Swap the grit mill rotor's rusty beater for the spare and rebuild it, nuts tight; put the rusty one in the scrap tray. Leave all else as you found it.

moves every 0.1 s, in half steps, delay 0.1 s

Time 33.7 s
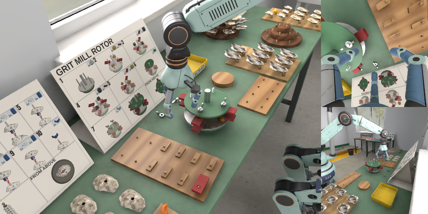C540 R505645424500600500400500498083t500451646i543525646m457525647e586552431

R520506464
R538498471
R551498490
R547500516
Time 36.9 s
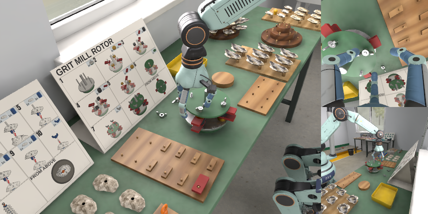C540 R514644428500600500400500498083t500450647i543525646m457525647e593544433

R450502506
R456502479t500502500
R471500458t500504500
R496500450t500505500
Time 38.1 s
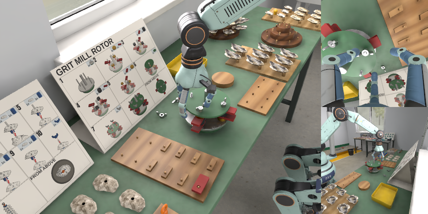C540 R513644429500600500400500498084t500449647i543525646m457525647e592545434

R450500502t500499500
R456498477t500502500
R471498458
R498498450t500504499
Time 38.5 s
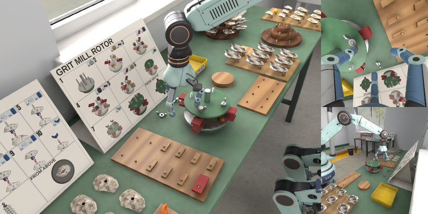C540 R505644424500600500400500498084t500448647i543525646m457525647e587551431

R522500452t500505499
R542500471
R550500498
R538500524t500499500
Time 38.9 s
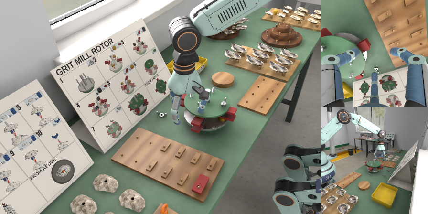C540 R514644420500600500400500498082t500452646i543525646m457525647e591546430

R523500539
R511500529
hold
R500500502
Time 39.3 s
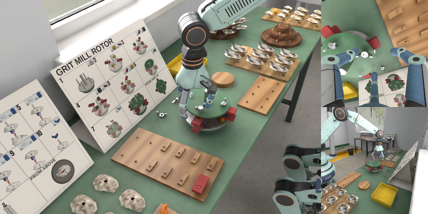C540 R516644424500600500400500498082t500451646i543525646m457525647e594543432

hold
hold
hold
hold
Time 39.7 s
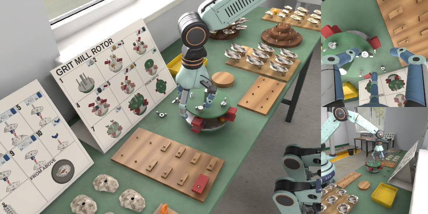C540 R516644425500600500400500498082t500451646i543525646m457525647e594543432

R514506500t500506500i495497500m505497500
R530510499t500512500i489494500m510494500
R534510498t500512500m510494500
R528510497t500512500i490494500m510494500
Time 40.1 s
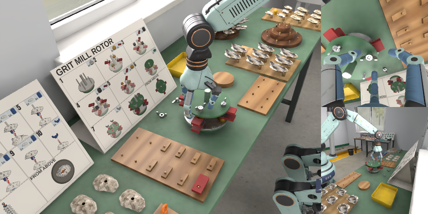C540 R521646424500600500400500498064t500461646i535520646m465520647e596541432

R516506499t500511500i490494500m511494500
Rt500511500i490494500m511494500
Rt500511500i490494500m511494500
Rt500511500i490494500m511494500
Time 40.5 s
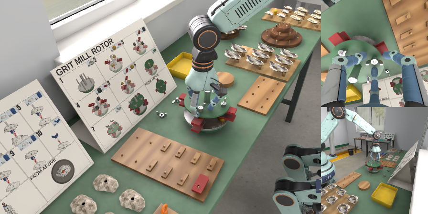C540 R523646424500600500400500498038t500474646i524514646m476514647e597540433

Rt500511500i490494500m511494500
Rt500511500i490494500m510494499
Rt500502499i497499499m503498498
Rt500505498i493496497m507495496
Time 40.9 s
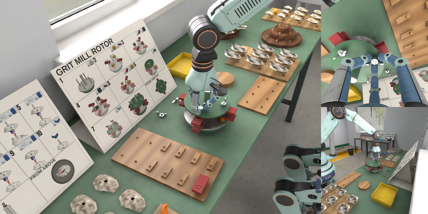C540 R523646424500600500400500498016t500485647i515508647m486508647e597540433

Rm507495496
R500500500500496500500t500505498m507496497
R500498500500474500500i496499498
R500494500500452500500
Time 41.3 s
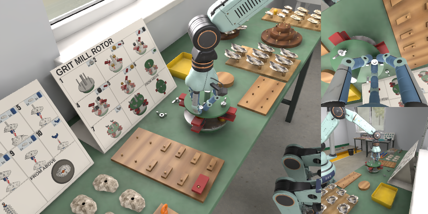C540 R523646424500600500400500490013t500486646i513506645m487508646e597540433

R498482500500460500500t500504498i495499498m507496497
R498470500500482500500t500505498m507495497
R490454500500502500500
R480446501500520500500
